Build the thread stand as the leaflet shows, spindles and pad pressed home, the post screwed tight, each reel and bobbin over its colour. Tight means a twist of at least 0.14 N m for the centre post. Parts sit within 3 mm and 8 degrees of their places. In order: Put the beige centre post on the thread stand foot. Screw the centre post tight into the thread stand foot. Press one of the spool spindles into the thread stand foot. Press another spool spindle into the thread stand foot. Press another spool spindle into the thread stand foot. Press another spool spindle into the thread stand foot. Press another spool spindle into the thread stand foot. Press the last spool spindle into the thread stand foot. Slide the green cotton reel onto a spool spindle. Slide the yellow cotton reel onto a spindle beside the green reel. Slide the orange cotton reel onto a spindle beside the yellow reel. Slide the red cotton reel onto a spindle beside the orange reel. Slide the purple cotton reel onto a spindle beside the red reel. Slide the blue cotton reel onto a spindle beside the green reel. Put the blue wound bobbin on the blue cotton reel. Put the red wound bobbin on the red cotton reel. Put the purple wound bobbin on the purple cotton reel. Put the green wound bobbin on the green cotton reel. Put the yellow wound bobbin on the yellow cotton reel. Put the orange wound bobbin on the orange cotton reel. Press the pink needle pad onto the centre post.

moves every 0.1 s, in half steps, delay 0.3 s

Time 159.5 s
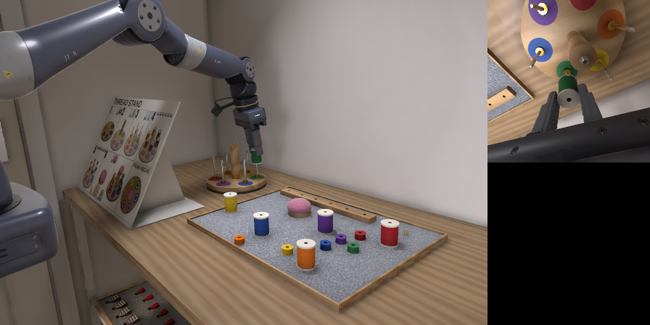C514 R505561510516599507459500591030e447475443

R500516497
R500512497
hold
hold
hold
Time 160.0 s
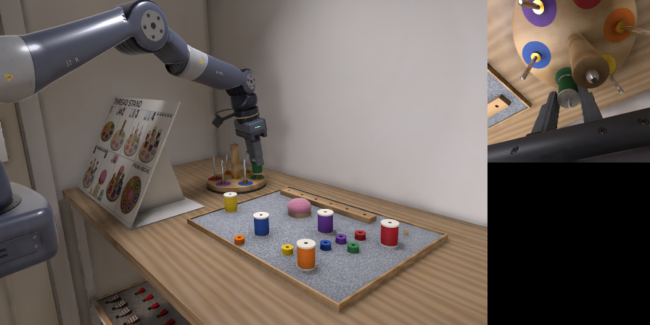C514 R505568510516598507459500591030e447479444

R500500497500500500515
R500500497500500500512
hold
hold
hold
hold
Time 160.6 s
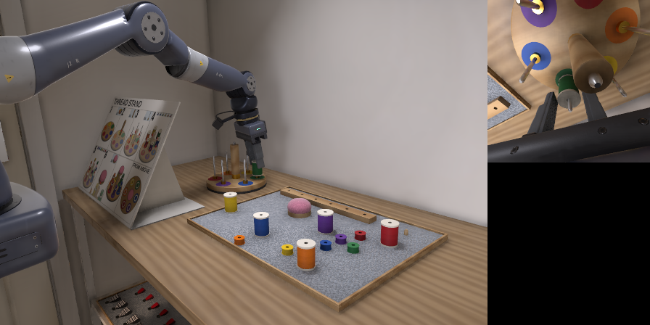C514 R505569510516599507459500591042e448479444

R498486499
R498474499
R500460497
R500454493501498498500
R498454472501490498500
R494462446502478497500
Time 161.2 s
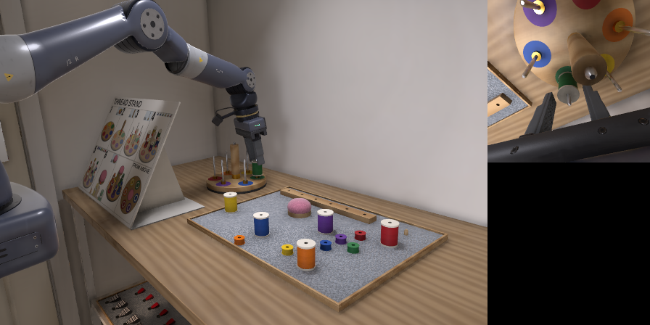C514 R505566510516599507459500591042e447478444

R488476425504472498500
R482490415504470498504
R481500414502470497500
R478506415502472497500
R473510414502474497500
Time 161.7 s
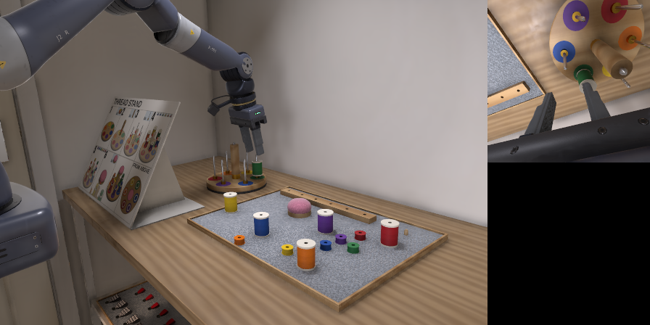C514 R503557497516598512445499583042e446460436

R469510413502474497500
R470512416502476497500
R471516417502476497500
R472520423501478498500
R472522430501482498500
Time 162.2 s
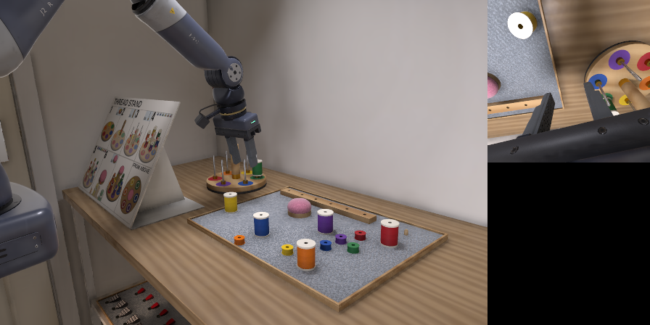C514 R496560475516597519425500566046e444444423

R474526441501486498500
R478530452501488498500
R488534469500492500500
R497536488
R498532496500500500500
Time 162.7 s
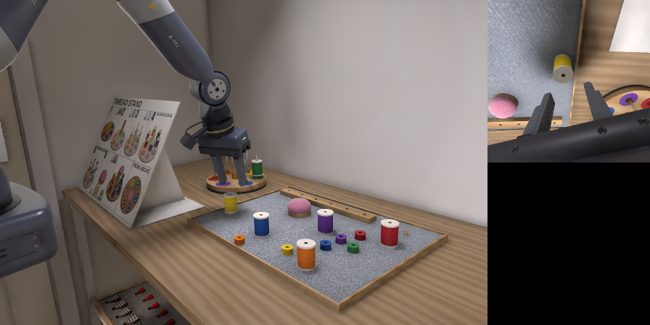C514 R489565458515596523415500553046e444438415

R498522499
R498510499
hold
hold
hold
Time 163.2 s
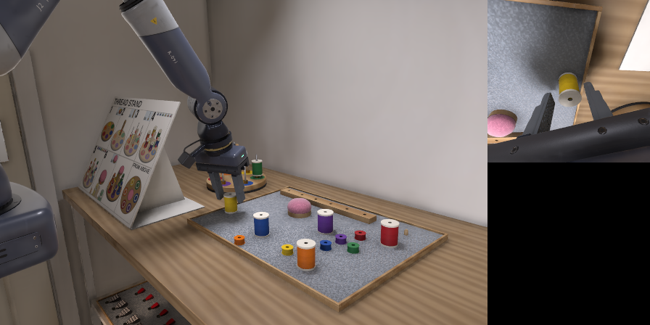C514 R488574454514596524414500550046e448442416

R498500499500500500495
hold
R498498499500500500495
hold
R501498498500500500495
hold
R500500497500500500495
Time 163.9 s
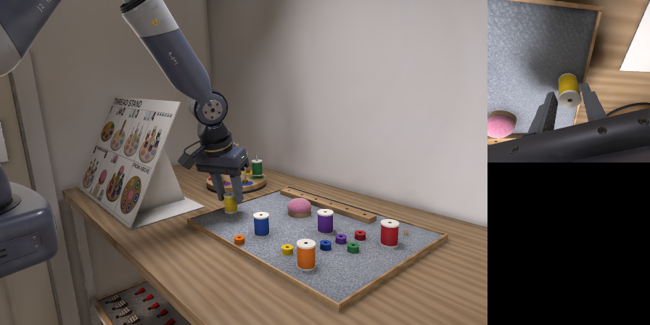C514 R488574454514596524414500550036e448443416

R498500499
R498500499500500500495
hold
hold
hold
R498492499
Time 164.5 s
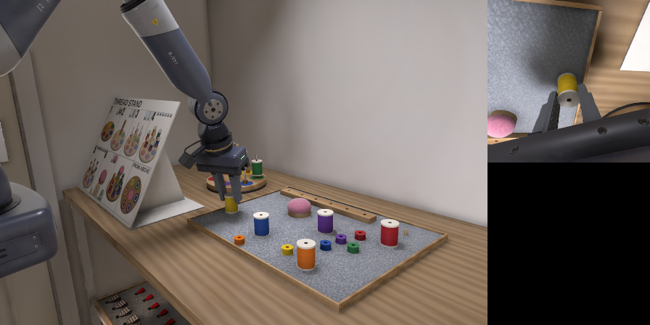C514 R488574454514596523414500550028e448443416

R500482500
R503470510
R506464519
R510462537
R514460552
R516456566500502500500
R518454575
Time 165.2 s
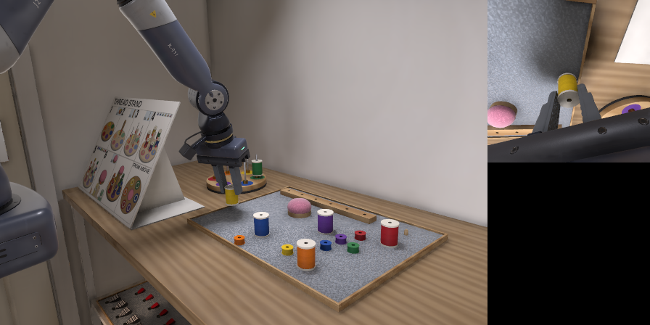C514 R489569456514596523414500550028e446440415

R517454579503502500500
R517456582503502500500
R514456582500502500500
R513458584500502500500
R510460584
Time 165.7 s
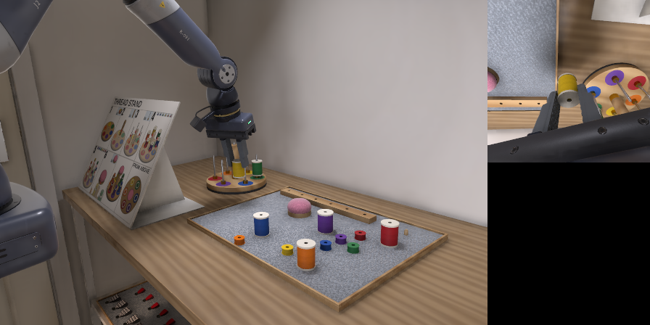C514 R493557474514596523414500551028e442440420

R510462584501502498500
R508464587501504498500
R507468586
R505476585502502501500
R503488581502502501500
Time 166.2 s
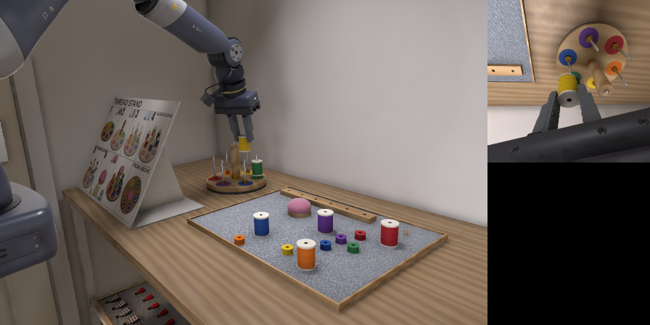C514 R497546498515596523415501553028e441447429

R502508566
R498526550501502498500
R497536528
R498538513
R499530502
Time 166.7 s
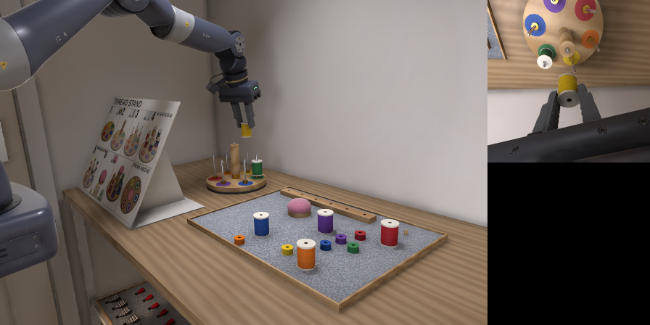C514 R498543520515596523417500555028e442463441

R500524497
R500512497
hold
hold
hold
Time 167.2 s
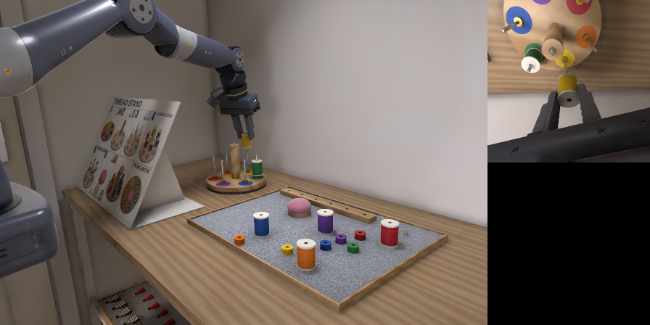C514 R498551524516596523417500556028e442470444

R500500497
R498502496
R498506496
R500506497
R500508497
R500508497
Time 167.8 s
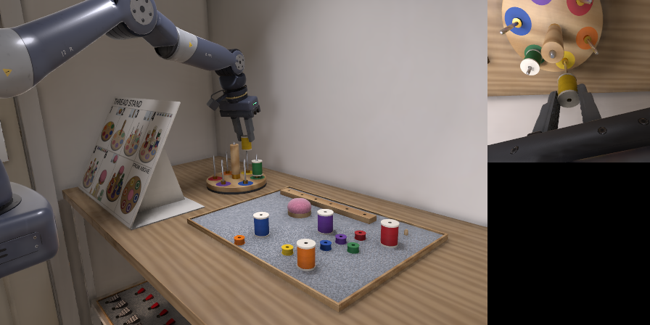C514 R498553524516596523417500556028e442471444

R500514497
R500520497
R500528497
R500532497
R500534497
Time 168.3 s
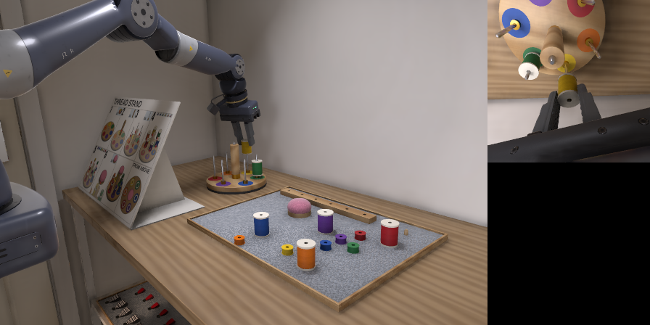C514 R498556524516596523417500556028e443472445

R500530497
R500524497
R500520497
R500516497
R500512497
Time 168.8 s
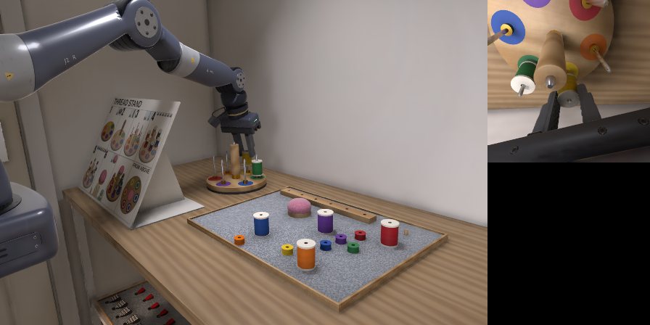C514 R498565524516596523417500556028e444476446

R500506497
hold
hold
R500498497500500500515
R500498497500500500513
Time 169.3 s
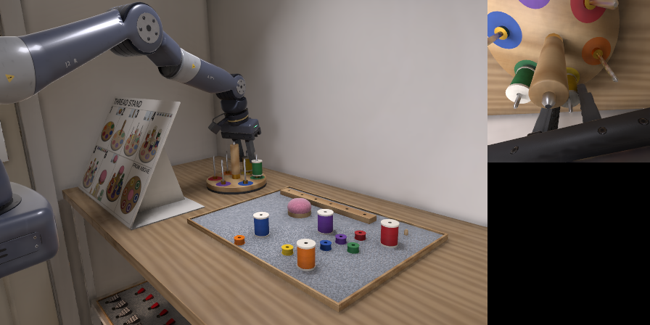C514 R498569524516596523417500556028e444479446

hold
hold
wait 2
R500486497
R500474497
R500458497
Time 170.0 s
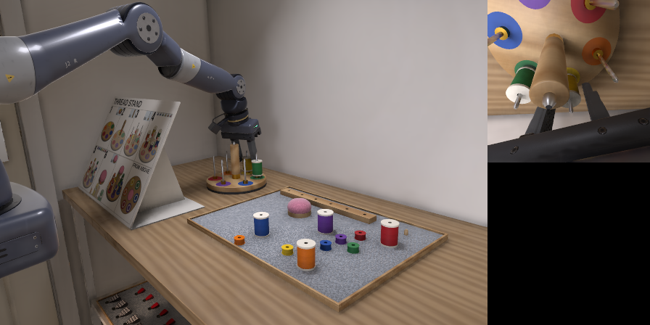C514 R498569524516596523417500556041e444479446

R502448494500502500500
R506440477500506500500
R515440456499508502500
R522450432499512502500
R524466416499516502504
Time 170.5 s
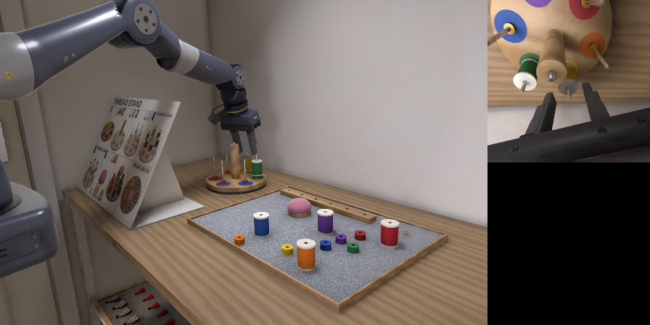C514 R498561523516596523417500556041e443474445

R525478404499518502500
R526488403499518502500
R525496404499516502500
R523498403499516502500
R522502402499518502500
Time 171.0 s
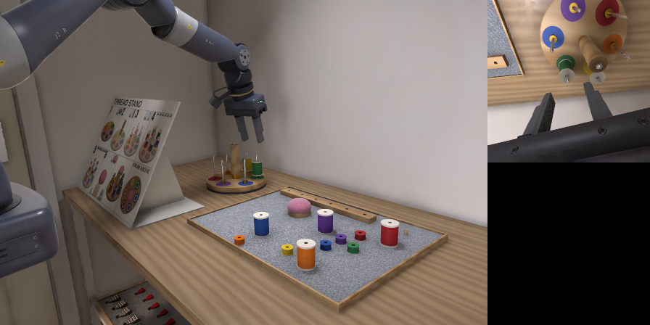C514 R504550505518596520425500566045e444457435

R522504402499518502500
R520506401499516502500
R519508405499516502500
R518510404499518502500
R518510404499516502500
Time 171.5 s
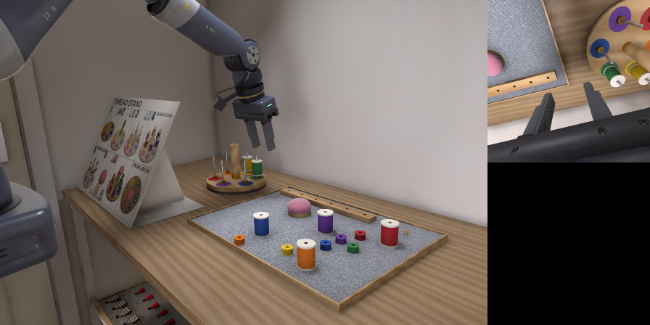C514 R509550482519597517435499576045e447446422

R516510403499516502500
R515512405497516500500
R513512403497516500500
R513512403499516502500
R513514403499516502500
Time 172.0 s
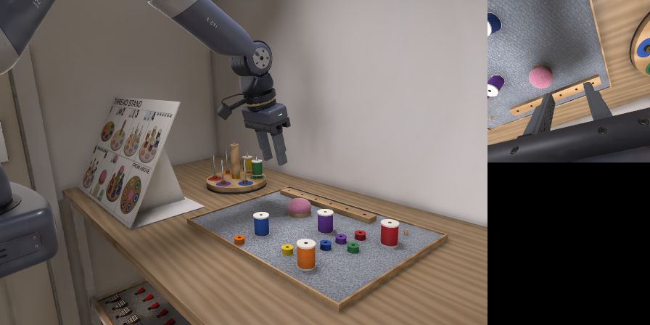C514 R514553456520597514447499585045e450441411

R512516405499516502500
R512516405499516502500
R511518404499516502500
R511520404497516500500
R508522404497514500500
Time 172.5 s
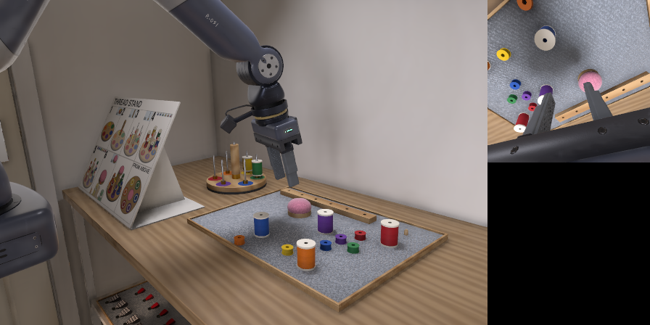C514 R518558428520598509462499593045e453438400

R507522409499514502500
R504522416499514502500
R504522426500512500500
R505522439498508499500
R502526460497506500500
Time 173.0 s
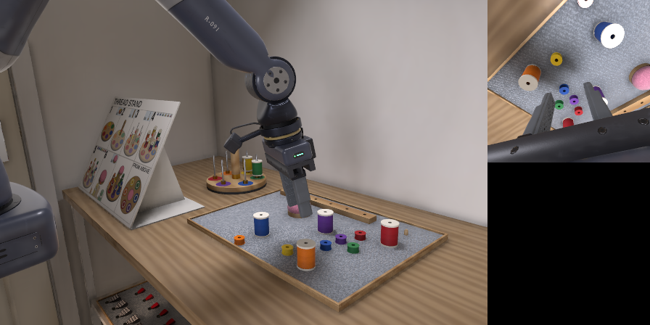C514 R521563403520598506475499597045e458439388

R501532481
R500530493500502500500
R498522496
R498512499
hold
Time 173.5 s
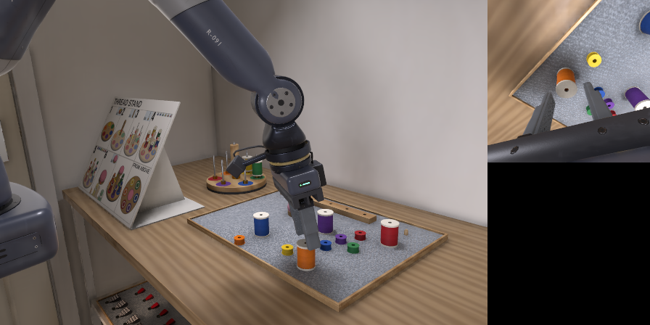C514 R522570389520598503482500598045e463444382

hold
hold
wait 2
R496500502
hold
hold
